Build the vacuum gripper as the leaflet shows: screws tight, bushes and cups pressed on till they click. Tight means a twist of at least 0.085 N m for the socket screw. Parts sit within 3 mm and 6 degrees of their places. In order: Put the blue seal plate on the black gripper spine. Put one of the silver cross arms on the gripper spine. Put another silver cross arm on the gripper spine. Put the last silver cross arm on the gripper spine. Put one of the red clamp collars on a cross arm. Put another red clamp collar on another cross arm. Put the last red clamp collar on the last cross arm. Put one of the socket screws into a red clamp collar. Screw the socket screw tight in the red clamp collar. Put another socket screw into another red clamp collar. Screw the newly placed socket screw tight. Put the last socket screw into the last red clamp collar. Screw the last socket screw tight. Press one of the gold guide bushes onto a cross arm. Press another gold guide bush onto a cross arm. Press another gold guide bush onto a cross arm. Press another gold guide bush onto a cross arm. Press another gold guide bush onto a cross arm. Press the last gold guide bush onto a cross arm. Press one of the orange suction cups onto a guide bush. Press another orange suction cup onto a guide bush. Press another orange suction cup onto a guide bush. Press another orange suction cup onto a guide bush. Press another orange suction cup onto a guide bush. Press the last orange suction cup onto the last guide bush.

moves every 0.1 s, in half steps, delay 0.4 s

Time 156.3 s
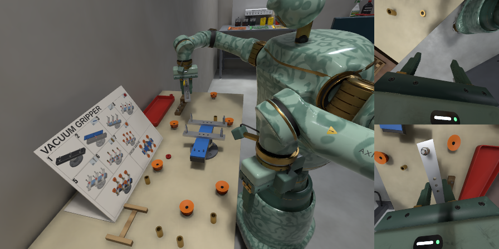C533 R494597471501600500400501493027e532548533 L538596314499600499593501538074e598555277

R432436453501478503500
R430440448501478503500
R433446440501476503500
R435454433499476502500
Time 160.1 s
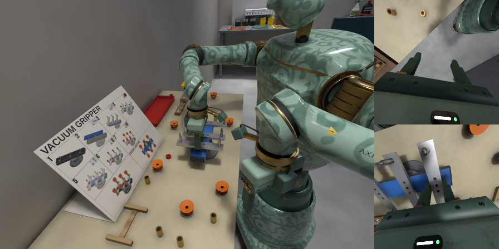C533 R506615388501600500475500403027e506553461 L538596314499600499593501538074e598555277

hold
hold
hold
hold
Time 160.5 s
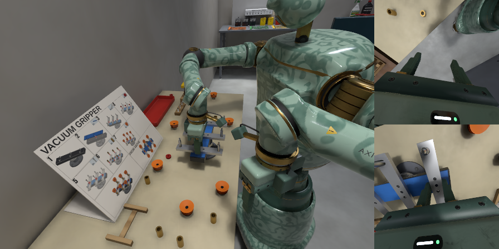C533 R506619387500600499475499403027e506556460 L538596314499600500593501538074e598555277

hold
R501500503
hold
hold
hold
R502500501500500500521
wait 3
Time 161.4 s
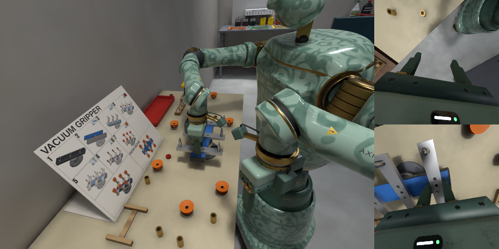C533 R506619387500600499475499403027e506556460 L538596314499600500593501538074e598555277

R499486502500502500500
R497462501500506500500e500486500
R483438506500514500500
R458424516500522500500
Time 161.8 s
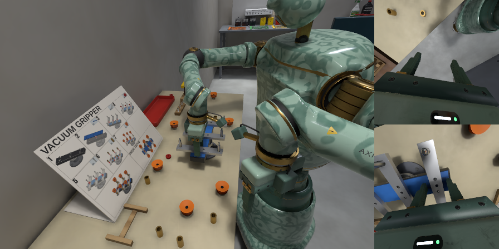C533 R506619387500600499475499403048e506556460 L538596314499600500593501538074e598555277

R434428527500526500500
R417446533500528500500
R409476536502530501500
R409512536502530501500
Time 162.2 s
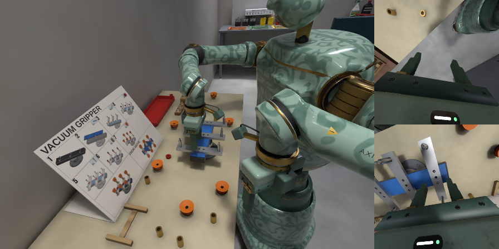C533 R503610388500600499468499405048e506552461 L538596314499600500593501538074e598555277

R422546532500528500500
R444578524499528502500
R467584513501526503500
R487570506501518503500
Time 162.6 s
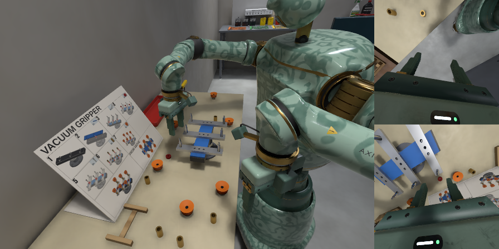C533 R484601395500600500448500415048e506545465 L538596314499600499593501538074e598555277

R497544501499510502500
hold
R502502501
hold
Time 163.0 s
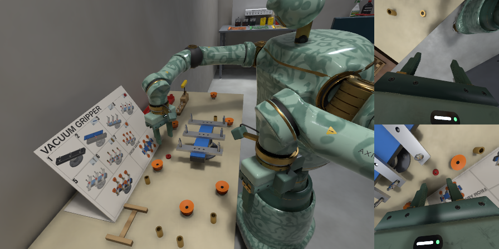C533 R473616400501600500431500427048e505554465 L538596314499600499593501538074e598555277

hold
hold
R502524501500502500495
R504552501
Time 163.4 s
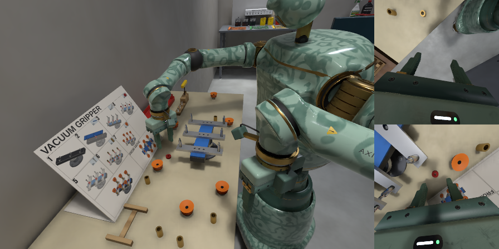C533 R473620400500600500429500429048e505558465 L538596314499600500593501538074e598555277

R505566504502500501500e502546501
R505566504
R504552501
R502534501
R502516501
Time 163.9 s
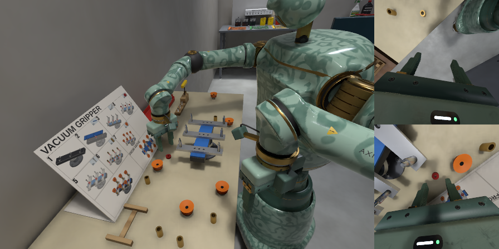C533 R474626400500600500429500430043e505561465 L538596314499600500593501538074e598555277

R502504501
hold
hold
R500498500500500500460
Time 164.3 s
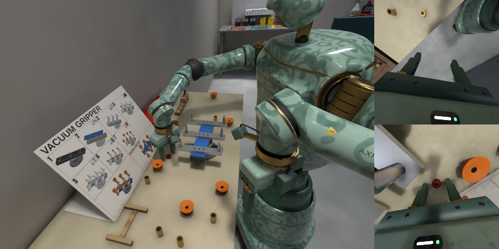C533 R474638400500600501429500430043e505569464 L538596314499600500593501538074e598555277

R500498500500500500460
R502498501500500500460
hold
R502488501
R502466501
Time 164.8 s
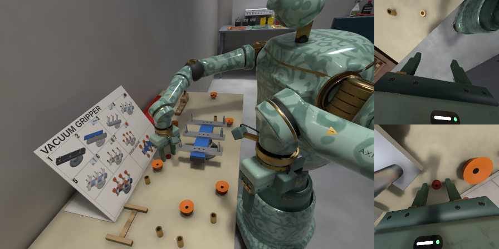C533 R474638400500600501429500430041e505569464 L538596314499600500593501538074e598555277

R504438501
R509414505500498500500
R520404510
R532406512501498498500
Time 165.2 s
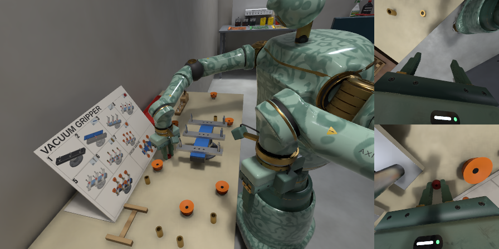C533 R474637400500600501429500430020e505568465 L538596314499600500593501538074e598555277

R548414514501498498500
R564424511501498498500
R579444500501498498500
R587472479501498498500e501492496
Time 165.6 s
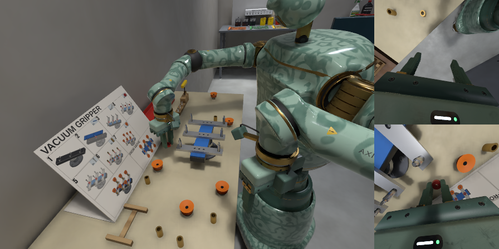C533 R476620401499600500430500429020e504558468 L538596314499600500593501538074e598555277

R583496454500496500500
R567516435
R546524434
R529522447499498497500
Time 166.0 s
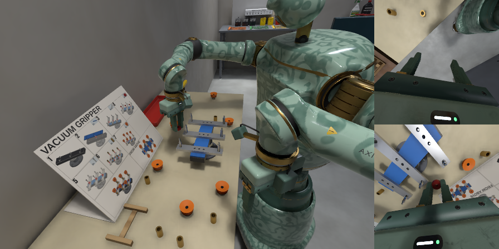C533 R490604403499600500431500428020e505548474 L538596314499600500593501538074e598555277

R515512467498498499500
hold
hold
R502500501
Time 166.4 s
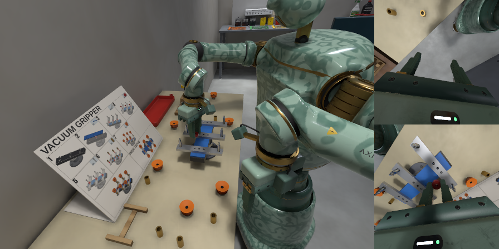C533 R504606391499600501432500427020e505550464 L538596314500600500593501538074e598555277

hold
R500500500
hold
hold
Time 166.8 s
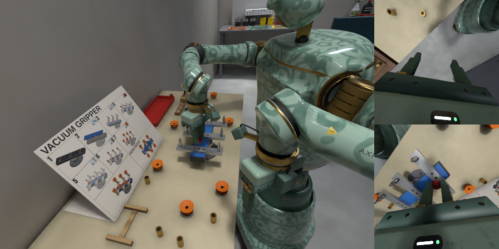C533 R506608387500600500433500426020e506551460 L538596314499600499593501538074e598555277

hold
R501518503503500503500
R500534504505500504500
R501534503503500503500
R501528503501500503500
R502522501
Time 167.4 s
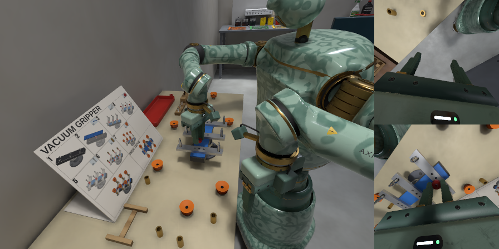C533 R506608387500600500433500426020e506551460 L538596314499600500593501538074e598555277

R502516501
hold
hold
R499502502500500500523
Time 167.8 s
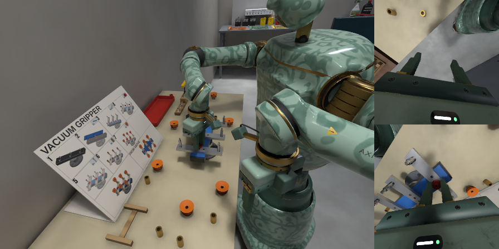C533 R506615387497600503433500426020e506554459 L538596314499600500593501538074e598555277

hold
hold
R502500501
R502496501
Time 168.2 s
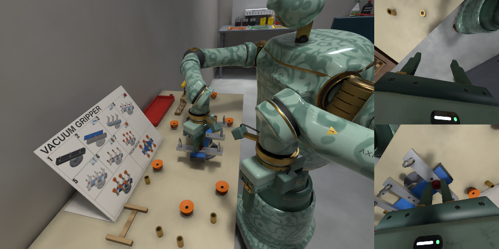C533 R506617387497600503433500426020e506556459 L538596314499600500593501538074e598555277

R501474503500504500500
R496450509500506500500
R485438535500510500500
R472436562500516500500e496468562
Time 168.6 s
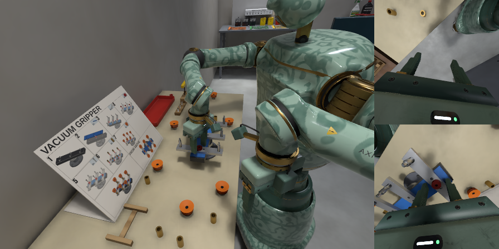C533 R506617388497600503433500426043e506556459 L538596314499600500593501538074e598555277

R463448582498518499500
R458466593498518499500
R459480598500520500500
R460488600500520500500
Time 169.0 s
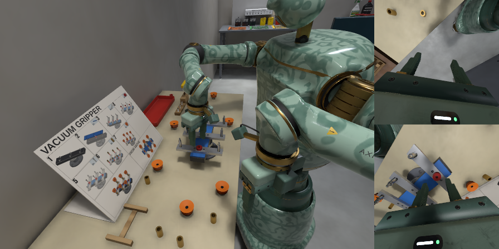C533 R504608391497600503429500429043e506550462 L538596314499600500593501538074e598555277

R461496603500518500500
R461500603500518500500
R463502604501518498500
R465504604501518498500
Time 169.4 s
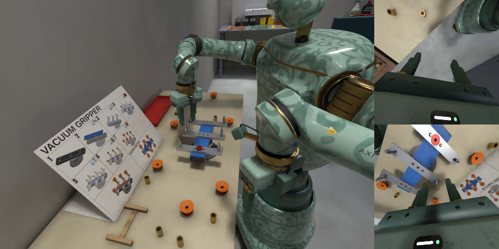C533 R495600410497600502420499440043e506546482 L538596314499600500593501538074e598555277

R468508603500520500500
R469510604502518501500
R473512605502518501500
R473512605500520500500
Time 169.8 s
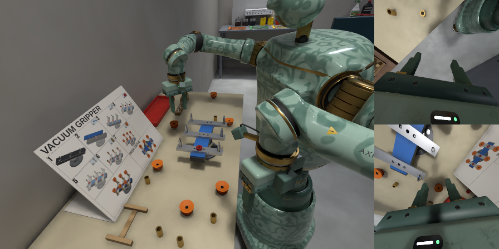C533 R487600433498600501412499452043e510546502 L538596314499600500593501538074e598555277

R475514606500518500500
R478514605500518500500
R478514605500518500500
R480516604500518500500
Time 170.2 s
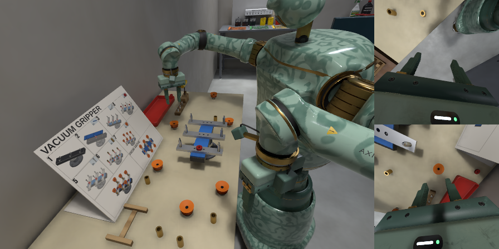C533 R479602456498600501406499465043e518548518 L538596314499600500593501538074e598555277

R482518604500518500500
R484518605502518501500
R486520606502520501500
R488520605500520500500
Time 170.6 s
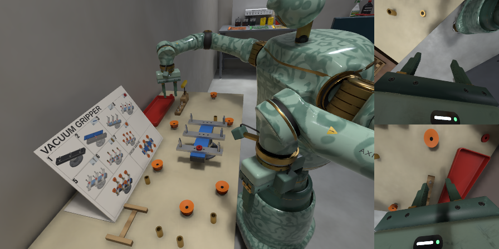C533 R474605480499600501402499479043e527551529 L538596314499600500593501538074e598555277

R490520605500518500500
R490520605500518500500
R492522606500518500500
R495522605500518500500
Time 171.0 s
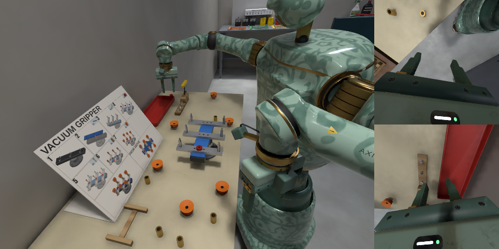C533 R470610503499600501400499494043e535554536 L538596314499600500593501538074e598555277

R495522605502518501500
R497520599502518501500
R498516578502514501500
R499512553500510500500
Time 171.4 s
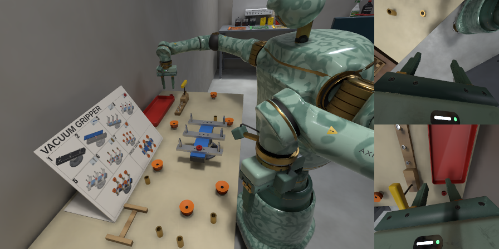C533 R467615527500600500400500508043e539556540 L538596314499600500593501538074e598555277

R499504525
R500500506
hold
R500498500502500501500
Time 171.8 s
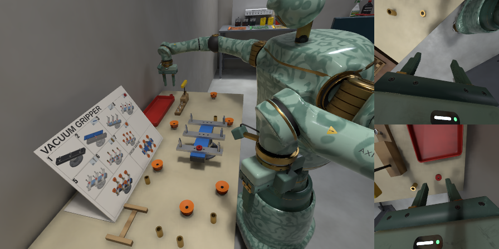C533 R467619548500600500402500520043e539558539 L538596314499600500593501538074e598555277

hold
hold
hold
hold
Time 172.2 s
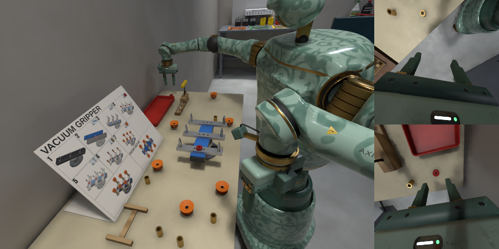C533 R467620551500600500403500523043e538559539 L538596314499600500593501538074e598555277

R499500497
hold
hold
R500498500
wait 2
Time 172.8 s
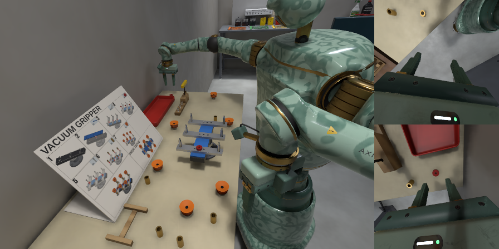C533 R466620551499600500403499523043e538558539 L538596314499600499593501538074e598555277

R501516498
R503534499
R503550499
R503558497
R501552496
R501538498500498500500
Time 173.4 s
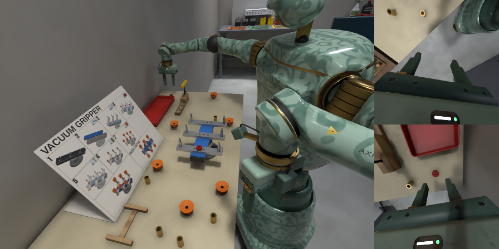C533 R466621551499600500403499523043e538559539 L538596314499600500593501538074e598555277

R502528501
R502520501500500500500
R500510500
hold
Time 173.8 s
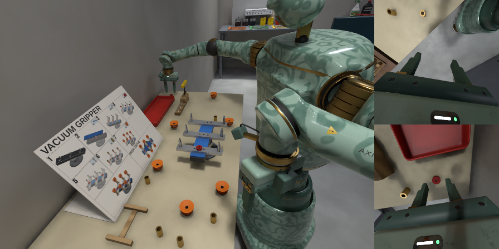C533 R466633550500600500403500523043e537563538 L538596314499600500593501538074e598555277

hold
hold
R502498501500500500460
R502500501500500500460
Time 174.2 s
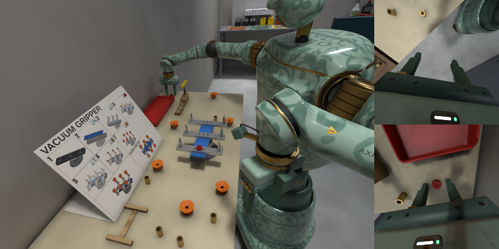C533 R466638550500600500402500522043e536565537 L538596314499600499593501538074e598555277

R500500500500500500462
hold
R501486498
R501462496
R504442478
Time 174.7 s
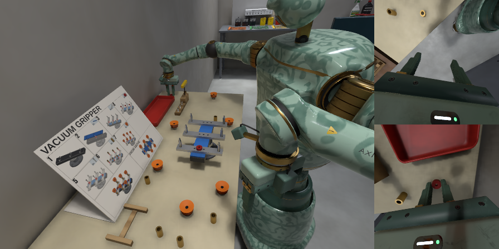C533 R467638550500600500402500522020e536565537 L538596314499600500593501538074e598555277

R508430450
R511430425500498500500
R514442411
R518454402499498497500
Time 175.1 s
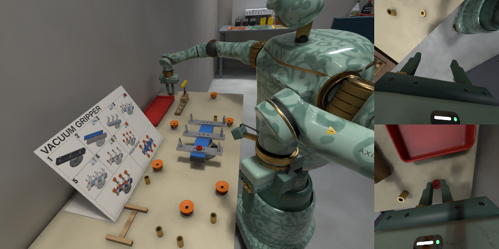C533 R466634550500600500402500522020e537564538 L538596314500600499593501538074e598555277

R521460399
R524466398498498499500
R526470397
R529474395498498499500
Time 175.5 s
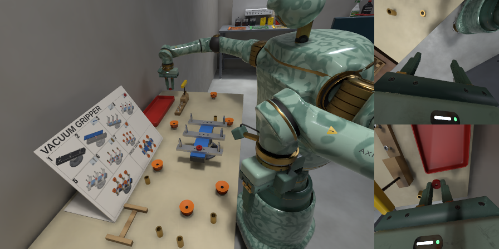C533 R469620535499600501402499521020e541559541 L538596314499600500593501538074e598555277

R533476395
R537480396499498497500e480484486
R539482397499496497500e475486482
R541484398e470492478
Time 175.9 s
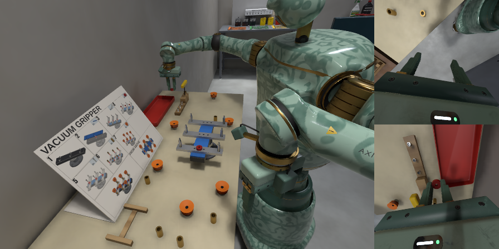C533 R474612513499600501402499520020e541557541 L538596314500600499593501538074e598555277

R545486397498498499500
R549488399
R550488401498498499500
R554492403
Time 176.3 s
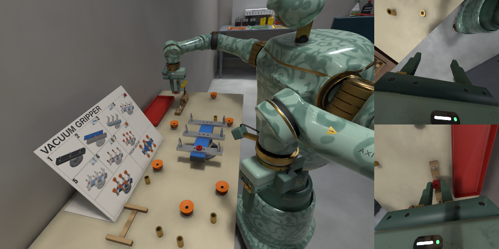C533 R481607490500600501402500518020e537554538 L538596314500600499593501538074e598555277

R556494403498498499500
R559496405
R562500408499498497500
R564504409499496497500
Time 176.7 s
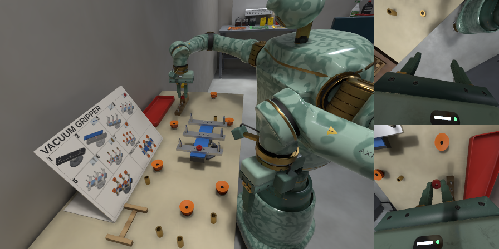C533 R492605468499600501401499517020e529553531 L538596314499600499593501538074e598555277

R565508411
R558514426
R541520449498498499500
R524516471
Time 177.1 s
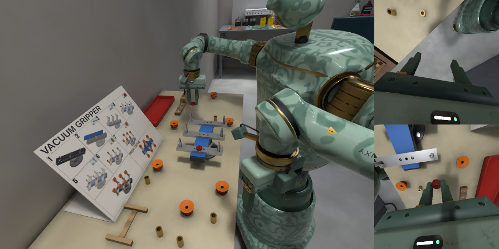C533 R505604448500600501401500516020e518552519 L538596314499600499593501538074e598555277

R511508489
hold
hold
hold
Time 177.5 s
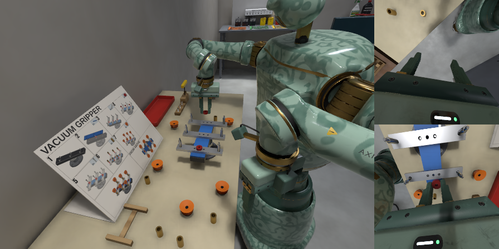C533 R516607432500600501401500514020e510555504 L538596314499600499593501538074e598555277

hold
R499518502
R499534502
R499534502
R499528502
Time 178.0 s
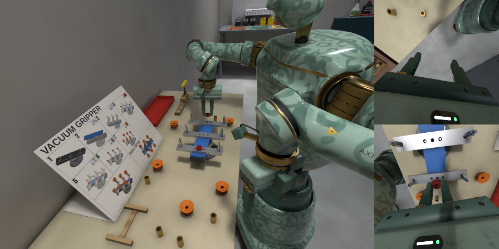C533 R518608431500600500401500514020e510556503 L538596314499600500593501538074e598555277

R501520503
R501514503
R500508500
hold
